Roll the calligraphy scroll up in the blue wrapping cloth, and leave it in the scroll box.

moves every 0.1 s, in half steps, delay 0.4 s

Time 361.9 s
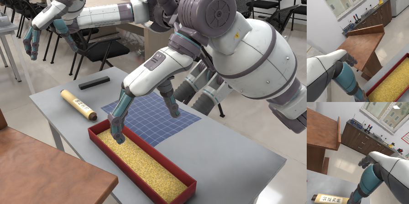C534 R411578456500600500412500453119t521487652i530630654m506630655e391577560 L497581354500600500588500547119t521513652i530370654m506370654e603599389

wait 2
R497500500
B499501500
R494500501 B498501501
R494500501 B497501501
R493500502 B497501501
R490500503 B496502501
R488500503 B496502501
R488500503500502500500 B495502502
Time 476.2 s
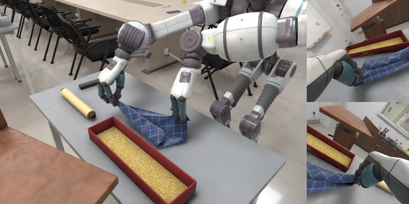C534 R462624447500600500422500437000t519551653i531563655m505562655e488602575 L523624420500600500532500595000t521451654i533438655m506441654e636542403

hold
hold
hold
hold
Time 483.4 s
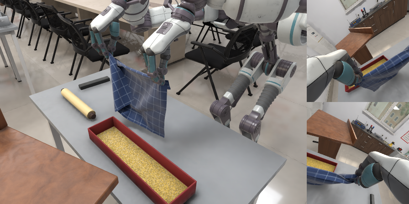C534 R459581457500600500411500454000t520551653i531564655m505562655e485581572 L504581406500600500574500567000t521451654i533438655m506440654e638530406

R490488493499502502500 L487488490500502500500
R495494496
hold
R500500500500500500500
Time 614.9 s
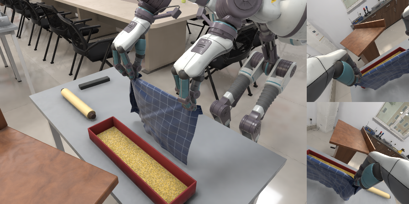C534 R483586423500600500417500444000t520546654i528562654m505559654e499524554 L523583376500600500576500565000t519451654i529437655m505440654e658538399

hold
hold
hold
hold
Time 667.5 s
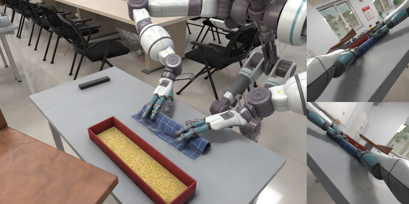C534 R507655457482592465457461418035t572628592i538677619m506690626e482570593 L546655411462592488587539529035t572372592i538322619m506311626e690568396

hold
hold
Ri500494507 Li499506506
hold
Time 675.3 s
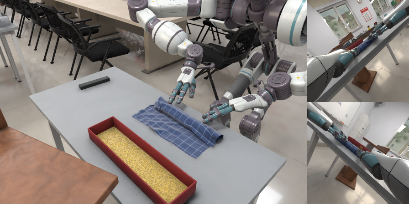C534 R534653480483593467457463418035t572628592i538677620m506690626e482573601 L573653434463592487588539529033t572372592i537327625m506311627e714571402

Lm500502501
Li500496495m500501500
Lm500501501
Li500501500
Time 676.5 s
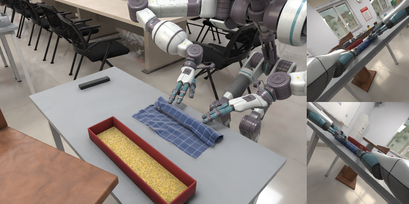C534 R534653480483593467457463418035t572628592i538677620m506690625e482573601 L573653434464592488588538529033t572372592i537326624m506311626e714571402

R513502510 L510502510m500499499
R513504510 L511504508i501494492
R511506508 L512504507
R510504507 L511502506
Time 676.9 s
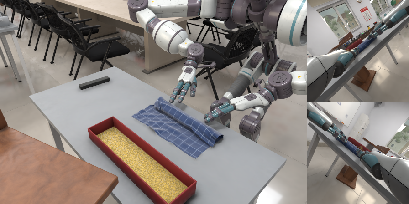C534 R537653482483593467457463418035t572628592i538677620m506690625e482573601 L575653436464593488588538529032t572372592i537329627m506311626e715571403

R506502505 L506502505i500501500
Li500496495
hold
hold
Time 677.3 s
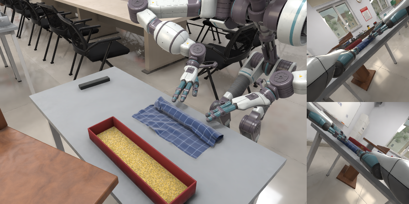C534 R539653484483593467457463418035t572628592i538677620m506690625e482574601 L578653438464593488588538529033t572372592i537326624m506311626e717572404

R500492500 L500490500i500501500
R500482500 L500482500i500501500
R498478499e500480500 L500478500i500501500
R497480498 L497480498i501494492
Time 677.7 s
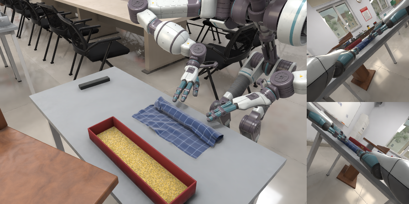C534 R539653484483593467457463418035t572628592i538677620m506690625e482575601 L578654438464593488588538529034t572372592i537326623m506311626e718572404

R490486493 L489484492
R482490487 L482490487
R475492481 L476492479
R474494478e500486497 L471494475i500501500
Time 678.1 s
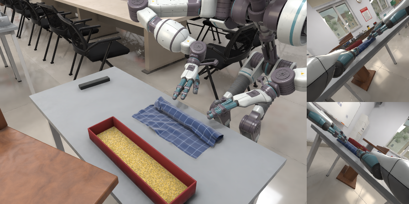C534 R539650484483593467457462418035t572628592i538677620m506690625e482572602 L578650438464593488588538529032t572372592i537330628m506311626e719571404

R473500477e499486494 L470500477i501497495
R473506479 L475508481
R478510483 L481512483i501494493
R486512489 L488514489
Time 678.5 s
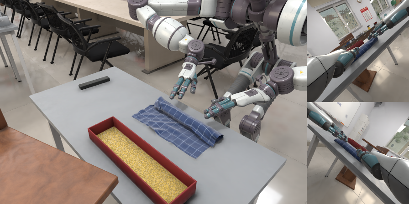C534 R534648480483593467457463418035t572628592i538677620m506690625e482569602 L573647434464593488588538529033t572372592i537327625m506311626e715568403

R494516495 L494516495
R498516499 L498516499i500501500
R500514500 L500512500i499500500
R500510500 L502508501i500501500
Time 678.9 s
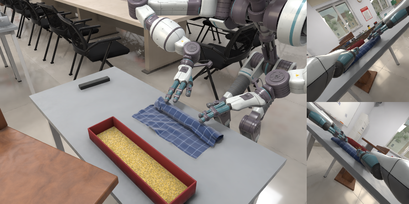C534 R530650476483593467457463418035t572628592i538677620m506690625e482569601 L568650430465593488588537529034t572372592i538325623m506311626e710568401

Li500496494
Rm500498502 Li501495493
R506502502m500497503 L505504504i500494491
R512502507m500497504e499496494 L510502510i500495492m500502503
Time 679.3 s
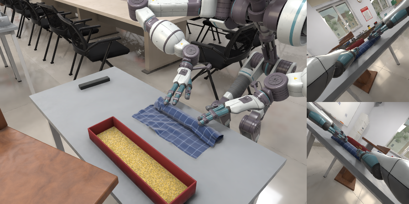C534 R529652476482593467457462418036t572628592i538677620m506691624e482571601 L568652430464592488588538529034t572372592i537327625m506310625e710569401

R514500511e501496496 L515500514i500500499
R516500512m501496505e500498500 L516498512
R515500514m501495505 L516500512i500501500m501504505
R515502514m501496505 L515502514i501496494
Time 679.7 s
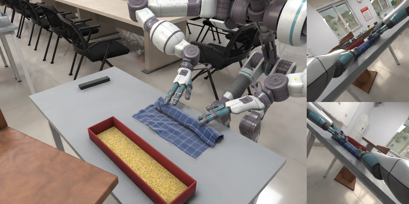C534 R530652476482593466457462418036t572628592i538677620m506691623e482572601 L569652431464592488588538529035t572372592i537324622m506308623e710569401

R515504514m500496504 L515502514
R516504512 L514502511m501503503
R516504512m500496505 L514502511
R514502511e501496496 L513504510i500501500
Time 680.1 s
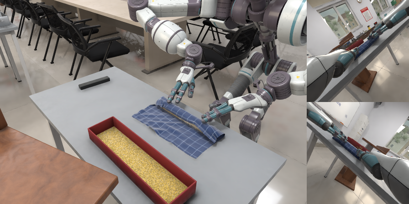C534 R533652479482592466457462418035t572628592i538677620m507690625e482572601 L572652434464592488588538529033t572372592i537328626m506310625e713570402

R508502506 L508504503i500496495m499502502
L503502500
Rm500499501
Li500501500m499501501
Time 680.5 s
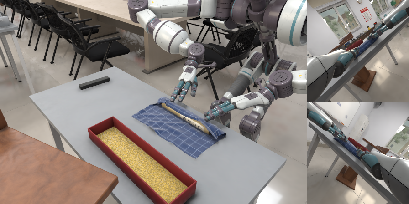C534 R537652482482592466457462418035t572628592i538677620m506689626e482574602 L576652437464592488588538529033t572372592i537326624m507311627e716571403

Rm500499501 Li500501500m499501500
Rm500499501 Li500501500m499500500
Rm500499501 L498502499i501494492m499500500
Rm500499500 Lm499500500
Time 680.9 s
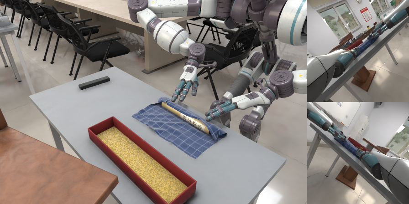C534 R537652483482592466457462418035t572628592i538677620m507688627e482573601 L576652437464592488588538529033t572372592i537326624m507312627e716570404

hold
hold
Rm499499501 Lm499500500
Rm499500501 Li500501500
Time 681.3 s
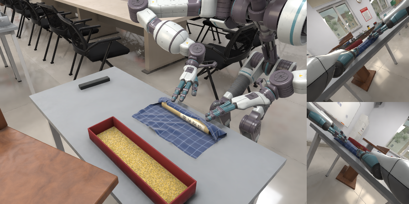C534 R537652483482593466457462418035t572628592i538677620m507689627e482573601 L576652437464593488588538529032t572372592i537328626m506311626e716570403

Li500496495
hold
Lm500500501
R497498498502500497500 L497500498502500497500i500501500e500504500
R492494491505500494500 L492494494505500494500i500501500e494496498
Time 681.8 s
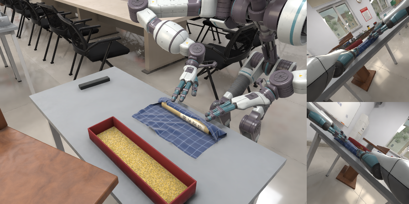C534 R537652483483593467457462418035t572628592i538677620m506690626e482573601 L576652437464593488588538529032t572372592i537328626m506311626e716570403

R488490489509500492500 L490492490507500490500i500501500
R487488490510500490500 L487488490508500489500i501494492
R489488492508500489500 L487488490508500489500
R489488492508500489500 L487486490508500489500m500503503
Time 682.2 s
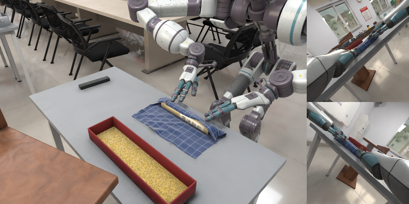C534 R537652482484593468456464417035t572628592i538677620m506690626e482572601 L576652436466593489589536530033t572372592i537329627m506309625e716570403

R487488490511500488500m501497503 L489488492508500489500
R487486490511500488500 L489488492510500487500m500503503
R489486492510500487500 L489488492510500487500i500501500m500503504
R487488490508500489500m500497503e502464497 L487488490508500489500i500497495
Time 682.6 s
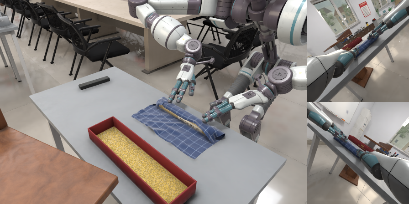C534 R535649480490596473454472416036t572628592i538677620m506691624e482566602 L573649434472596495591528531034t572372592i537326624m506309624e713566402

R487490490510500490500 L486488489508500489500m500504505
R488490489511500488500m499496504 L487488488510500487500i501494493m501503503
R488490489510500487500 L487490488510500487500m501504504
R488490489510500487500 L487490490508500489500
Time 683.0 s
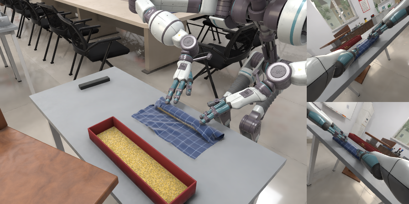C534 R533646479497598479453480414036t572628592i538677620m507691624e483561602 L572646433478598500592520533033t572372592i537328626m506309624e710562402

R486490489511500488500m499496505 L487490490508500489500i500501500
R487490490511500488500m499495506 L487490490508500489500i500501500
R487492490511500488500 L487490488508500489500i500501500
R487494490511500488500 L487492490508500489500i500495493m500501501
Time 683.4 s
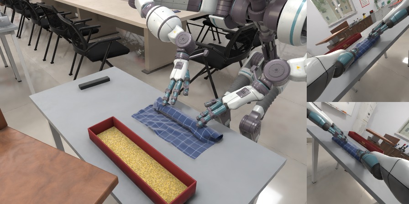C534 R530643476505599485451489413036t572628592i538677620m507690624e483554601 L569643430486599507594511534034t572372592i537325622m507311626e705555400

R486496489511500488500e505472484 L487494490510500487500i500494492
R487498490511500488500e505472484 L486494489510500487500i501494491m500499499
R492498491508500489500m499496505e505480484 L487496490507500490500i500499497m500499499
R495500496 Li500498496
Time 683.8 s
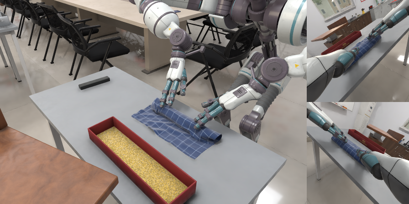C534 R528640474511599491451498413035t572628592i538677620m506690625e484548600 L567641429493599513594502534032t572372592i537327625m507313628e700550400

L500500500i500495492m500499499
Rm500499501 Li501494490
Rm500501500 Li501494490
Rm501501499 Li500497496
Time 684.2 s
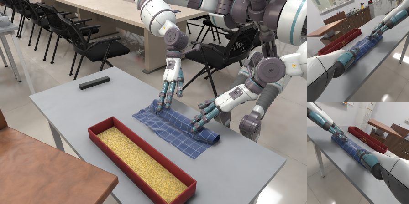C534 R526640473517598496451505413034t572628592i538677620m506687628e485545598 L565640427499598518594495534034t572372592i538325622m506311627e696546400

Rm501502498 Li500499498
Rm501502497 Li500499499
hold
hold
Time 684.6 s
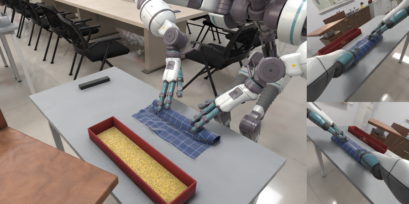C534 R526640473518598496451506413034t572628592i538677620m506688629e485544597 L565640427499598518594495534036t572372592i538321618m507311626e695546399

hold
hold
R502500501 L502500501
R505500504 L505502504
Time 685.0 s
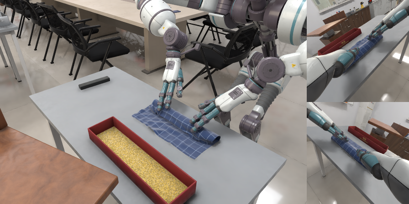C534 R526640473518598497451506413035t572628592i538677620m507689626e485544597 L565640427499598518594495534036t572372592i538320617m507311626e695545399

R508500506 L508502506
R510500507 L510500507
R510500507 L508500509
R510502507 L508500509
R508502506 L508500506
R508502506m499499501 L508502506
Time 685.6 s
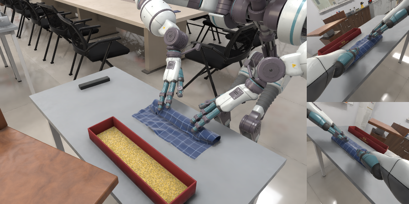C534 R527640474518598497451506413035t572628592i538677620m507689626e485545598 L566640428499598518594495534037t572372592i538320617m506310626e697546400

R511508508497500508500 L511508508495500506500
R513516510490500513500 L513516510489500512500
R514518511488500516500e494528508 L513518510486500515500
R512520511488500516500 L512518511487500518500
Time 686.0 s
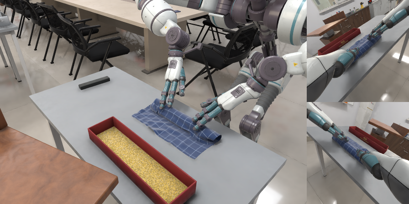C534 R529640475518598496451505413036t572628592i538677619m507691625e485545599 L568640430499598518594495534037t572372592i538320617m507310625e698546400

R511520508488500516500m501500500 L512518511487500518500
R510518507486500515500 L510518510488500516500
R508522509486500515500 L511520508488500516500
R510522510487500518500e496540499 L511522508486500515500
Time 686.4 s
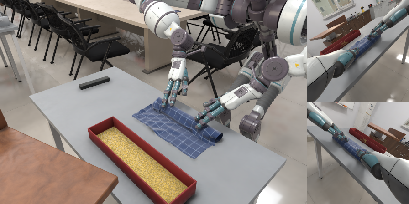C534 R531643477508599489451494413035t572628592i538677620m506690625e484552600 L570643431490599510594506534037t572372592i538320617m507311626e705554401

R510522507487500518500e496538495 L511522508486500515500
R511522506488500516500 L510522507487500518500
R508524506488500516500 L508524506487500518500
R508522506488500516500 L508522506489500514500
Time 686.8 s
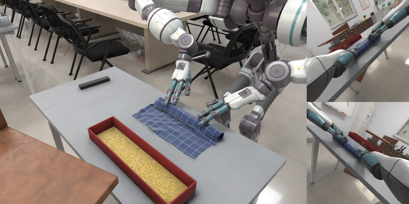C534 R532647478497598479453480414036t572628592i538677620m507690625e483561601 L572647433478598500592521533037t572372592i538320617m507310625e710562401

R504514505493500510500m499499502 L505514504493500510500
hold
hold
hold
